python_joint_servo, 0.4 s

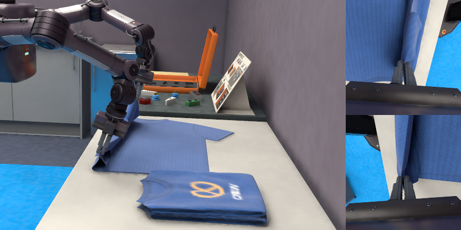R joints 101 35 -126 86 -75 26 -134, 449 -243 869, -34 -1 -94, 94 1 -34, 4. L joints 109 38 -123 84 -78 24 43, 510 259 941, -17 0 -99, -99 -1 17, 4. Torso joints 733. Base. Camera 707 -1697 1387, -2 97 -26, 100 3 4
right.servo_j([1.767, 0.610, -2.202, 1.505, -1.304, 0.446, -2.337])
right.gripper.move(0.004)
left.servo_j([1.905, 0.655, -2.147, 1.468, -1.356, 0.412, 0.755])
left.gripper.move(0.004)
torso.move(0.733)
base.move(0.000, 0.000, 0.000)

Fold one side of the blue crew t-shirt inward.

right.servo_j([1.785, 0.692, -2.189, 1.651, -1.305, 0.395, -2.273])
right.gripper.move(0.006)
left.servo_j([1.955, 0.735, -2.160, 1.630, -1.347, 0.386, 0.829])
left.gripper.move(0.005)
torso.move(0.730)
base.move(0.029, 0.000, 0.000)
